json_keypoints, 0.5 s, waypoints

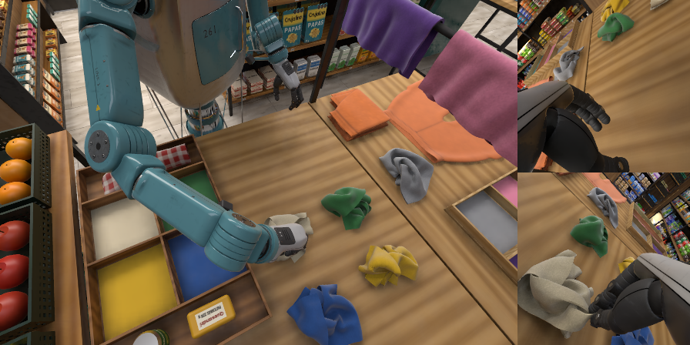R 598 -374 837, 6 -1 -100, 64 77 3, 0, tips 11 40 125, 21 48 125, 4 52 126. L 349 74 823, 0 0 -100, -99 13 0, 49, tips 15 -15 124, 21 -79 125, 4 -79 125. Base. Camera 605 -533 1379, -26 47 -85, 84 54 4
{"right": {"points": [590.4, -372.9, 957.0, 591.6, -382.1, 837.0, 604.4, -366.8, 837.6], "thumb": [11.2, 39.6, 124.8], "index": [21.2, 47.8, 124.8], "middle": [4.1, 51.8, 125.9]}, "left": {"points": [349.0, 74.3, 943.0, 314.6, 78.9, 823.0, 383.1, 69.8, 823.0], "thumb": [15.2, -14.9, 124.1], "index": [21.0, -78.9, 125.2], "middle": [4.1, -79.1, 125.1]}, "base": [0.0, 0.0, 0.000]}

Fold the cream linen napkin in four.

{"right": {"points": [568.7, -370.1, 995.3, 570.7, -376.2, 875.0, 585.1, -362.1, 876.2], "thumb": [17.1, 63.9, 115.6], "index": [19.2, 34.3, 118.4], "middle": [4.7, 43.1, 121.7]}, "left": {"points": [349.1, 74.1, 942.6, 314.6, 78.8, 822.6, 383.4, 69.7, 822.6], "thumb": [15.2, -14.1, 124.3], "index": [21.5, -79.1, 125.3], "middle": [4.2, -79.0, 125.2]}, "base": [0.0, -0.1, 0.000]}
